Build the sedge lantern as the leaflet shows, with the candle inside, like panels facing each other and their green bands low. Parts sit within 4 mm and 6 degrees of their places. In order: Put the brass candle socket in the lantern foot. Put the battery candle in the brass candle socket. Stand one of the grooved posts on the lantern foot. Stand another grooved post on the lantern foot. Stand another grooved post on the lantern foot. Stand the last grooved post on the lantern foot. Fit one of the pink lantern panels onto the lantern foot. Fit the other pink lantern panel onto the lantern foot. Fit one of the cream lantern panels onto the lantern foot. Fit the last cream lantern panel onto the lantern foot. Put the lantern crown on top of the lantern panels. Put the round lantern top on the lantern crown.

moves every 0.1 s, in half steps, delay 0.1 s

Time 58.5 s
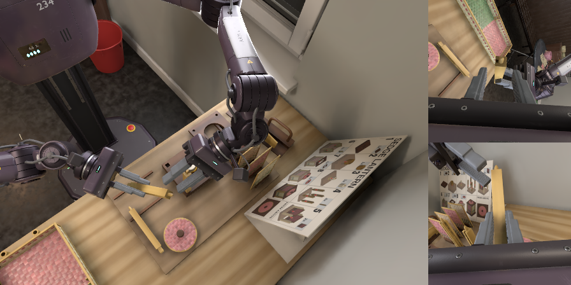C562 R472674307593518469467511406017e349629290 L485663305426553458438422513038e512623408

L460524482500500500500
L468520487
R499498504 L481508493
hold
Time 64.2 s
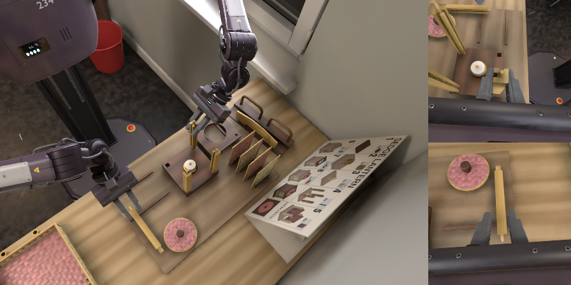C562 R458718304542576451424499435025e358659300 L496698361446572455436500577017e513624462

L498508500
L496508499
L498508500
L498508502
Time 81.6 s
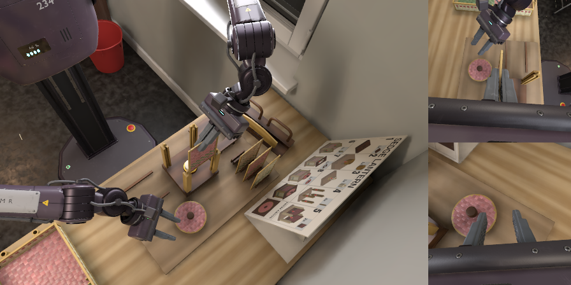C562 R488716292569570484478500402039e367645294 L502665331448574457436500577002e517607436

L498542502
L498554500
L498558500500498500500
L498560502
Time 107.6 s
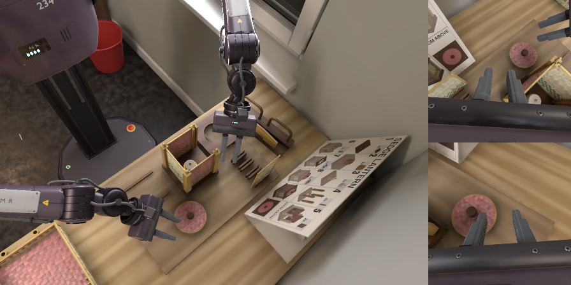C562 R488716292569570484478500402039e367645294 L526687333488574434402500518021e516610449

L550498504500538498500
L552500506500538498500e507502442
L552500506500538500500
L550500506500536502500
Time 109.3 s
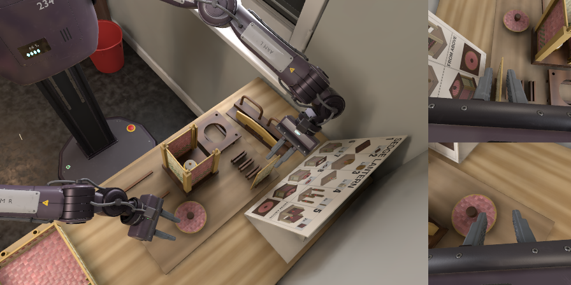C562 R488716292569570484478500402039e367645294 L555691334449574456435500576021e512621406

L490496502
hold
hold
hold
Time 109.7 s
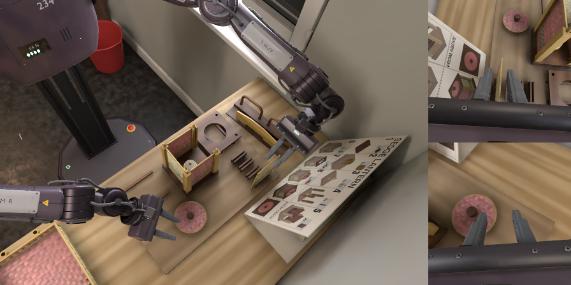C562 R488716292569570484478500402039e367645294 L554691334449574456435500576021e512620407

L492516501
L488534498
L486540498498500500500
L488536496
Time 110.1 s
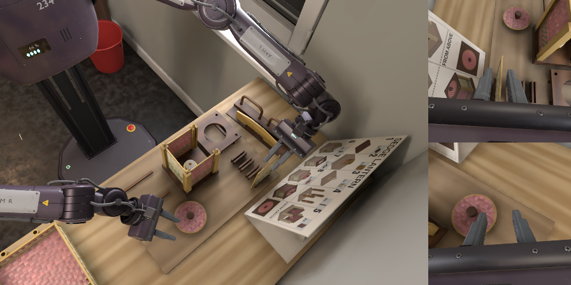C562 R488716292569570484478500402039e367645294 L553697334449574456435500576021e511624406

L488534498
L488528498
L492514501
hold
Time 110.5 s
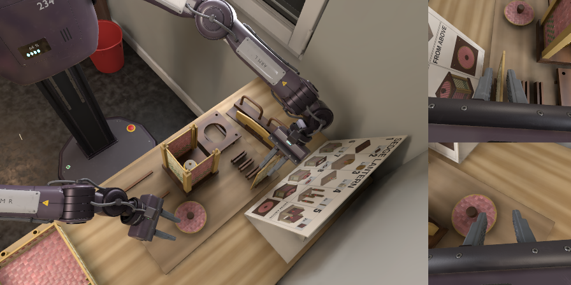C562 R488716292569570484478500402039e367645294 L552704333449574456435500576021e510630404

L491496503
L491496503500500500478
hold
hold
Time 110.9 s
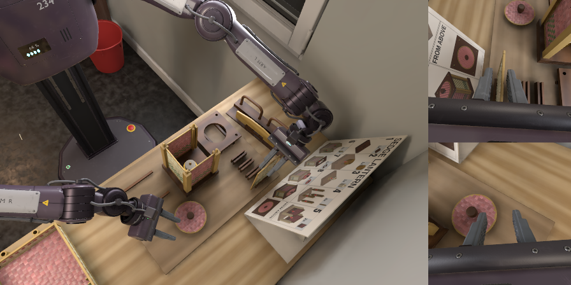C562 R488716292569570484478500402039e367645294 L552704333449574456435500576021e510630404

hold
hold
hold
L493492503
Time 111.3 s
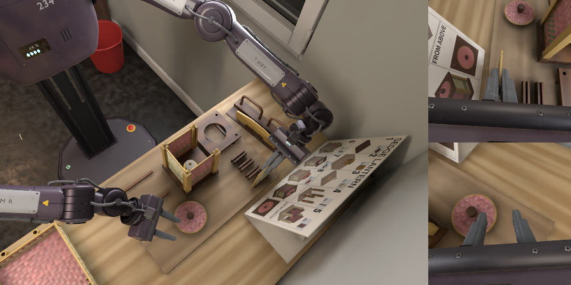C562 R488716292569570484478500402039e367645294 L552704333449574456435500576002e510630404

L493474503
L491454505500496498500
L485444506500488498500
L478446509500478500500
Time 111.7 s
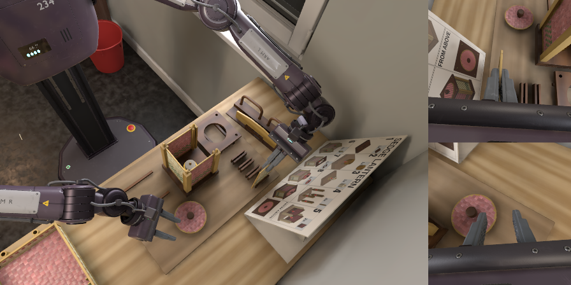C562 R489716292569570485478500402039e367645294 L551696333451574454432501573002e513619410

L472452508500470500500
L470456510500466500500
L468458509500466500500e509488586
L469458507500464502500
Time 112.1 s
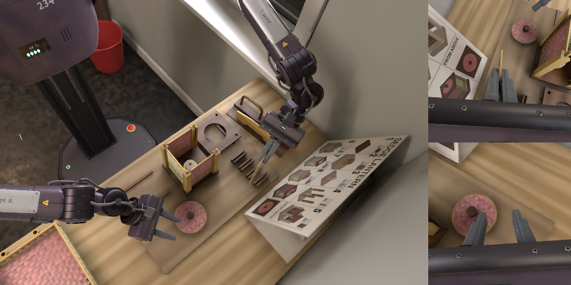C562 R488716292569570484478500402039e367645294 L546687335464574443416501554002e517610432

L469456507500464502500
L471456508500464500500
L470458510500464500500
L470458510500464500500
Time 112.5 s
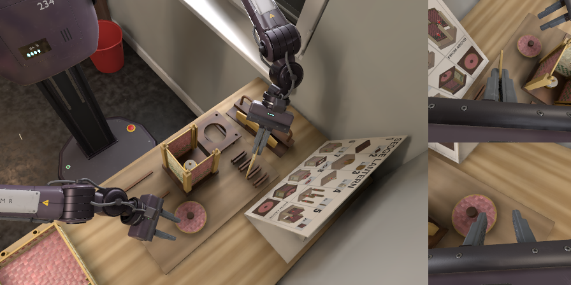C562 R488716292569570484478500402039e367645294 L540678337481574435404500528002e516610449

L470458510500464500500
L470458510500464500500
L470458510500464500500
L472460512500464500500
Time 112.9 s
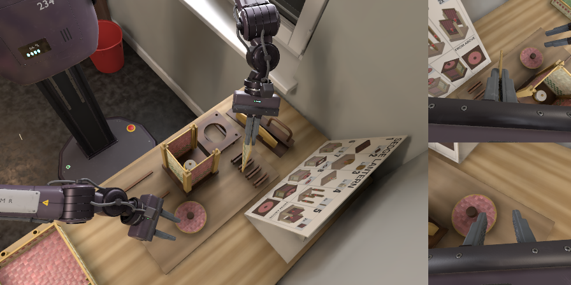C562 R488716292569570484478500402039e367645294 L534669339500574432400500500002e513611459

L472458512500464500500
L470458512500464500500
L468460511500464500500
L466464513500464500500
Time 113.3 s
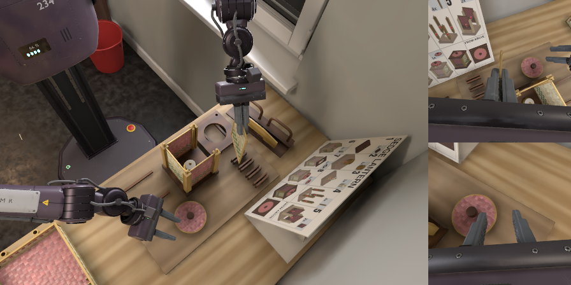C562 R488716292569570484478500402039e367645294 L528660342519573435404500473002e512610462

L457472518502464500500e503474480
L444480522502462500500e504466470
L436490525502464500500
L433498526500466500500
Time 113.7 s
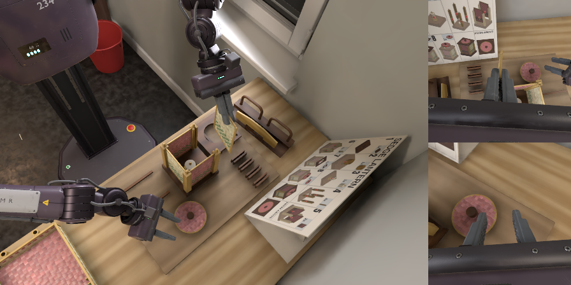C562 R488716292569570484478500402039e367645294 L517655346536574443415500447002e513604457

L446506520500474500500
L466512513500484500500
L483510507
hold
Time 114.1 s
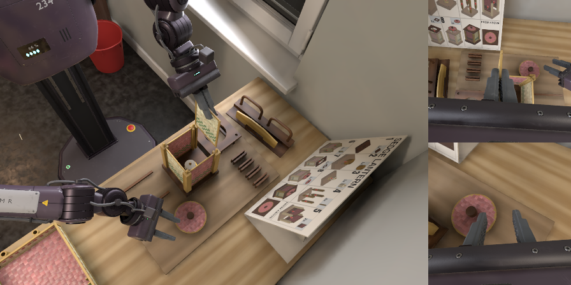C562 R488716292569570484478500402039e367645294 L510657349543573447423500436002e514600451

hold
hold
L496498501500498500500
hold
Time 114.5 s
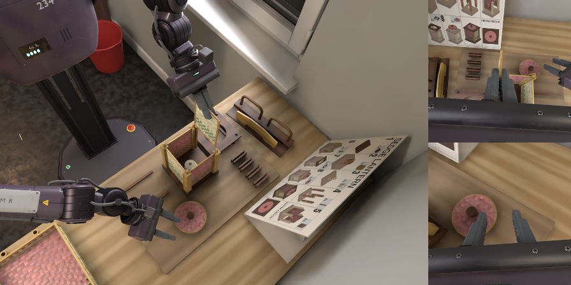C562 R488716292569570484478500402039e367645294 L510657350543573448423500436002e514600450

L498498500
L498502500
L498504500
L498504500
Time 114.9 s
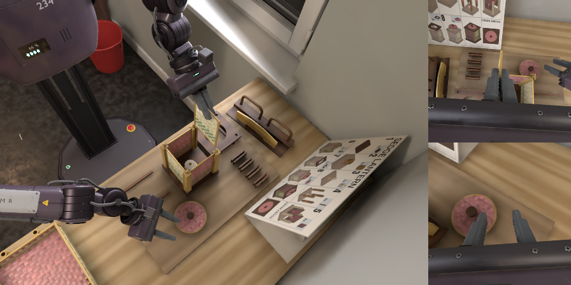C562 R488716292569570484478500402039e367645294 L510658349544573448423500436002e514600450

L498506500
L498508500
L498508502
L498508502
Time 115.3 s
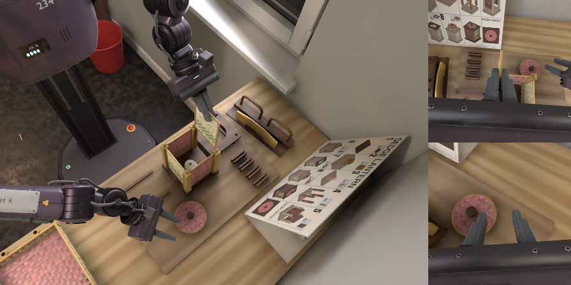C562 R488716292569570484478500402039e367645294 L510660349544573448423500436002e514601450

L496510501
L496510501
L498508502
L498508502
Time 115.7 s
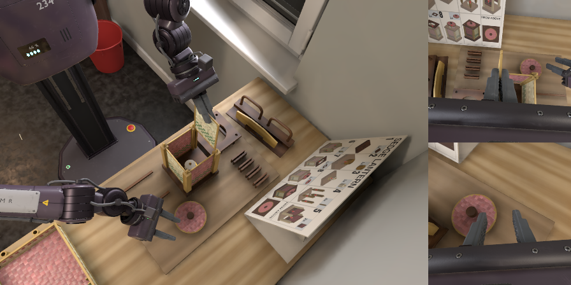C562 R488716292569570484478500402039e367645294 L510662349544573448423500436002e514602450

L498510502
L496510499
L498506500
hold
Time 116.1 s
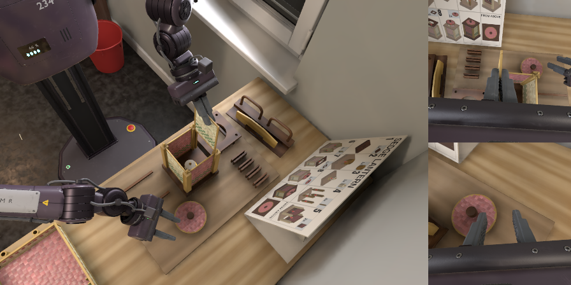C562 R488716292569570484478500402039e367645294 L510665349544573448423500436002e514603449

hold
L496498501
hold
L498510502
L498530502
L498548502e503510490
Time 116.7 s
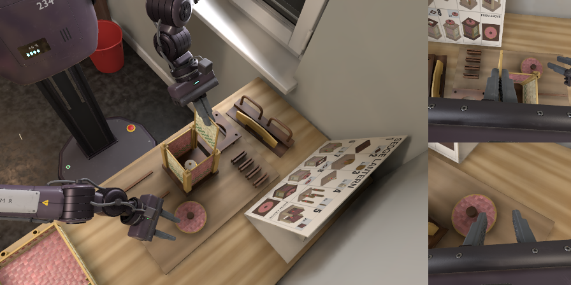C562 R488716292569570484478500402039e367645294 L510667349544573448423500436002e515604449

L498556500
L496558501500500500500
L496560501
L498560502
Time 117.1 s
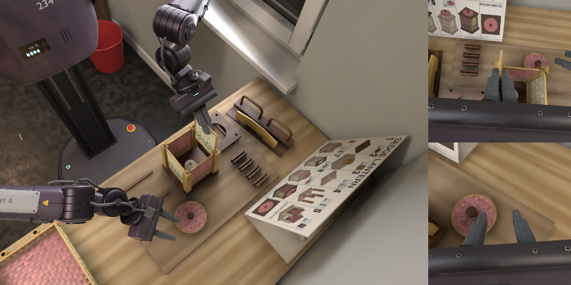C562 R488716292569570484478500402039e367645294 L510679349544574448423500436002e516608448

L498558502
L498554502
L496546501
L496534501
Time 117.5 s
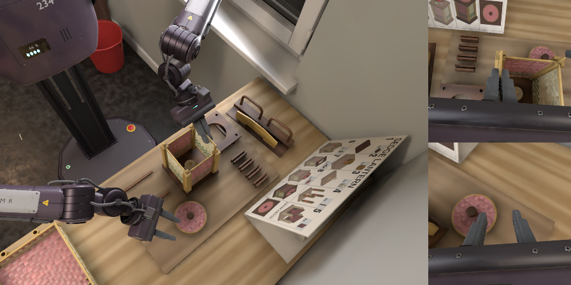C562 R488716292569570484478500402039e367645294 L510692349544574449424500435002e517614447

L498526502
L498516502500500500515
hold
hold
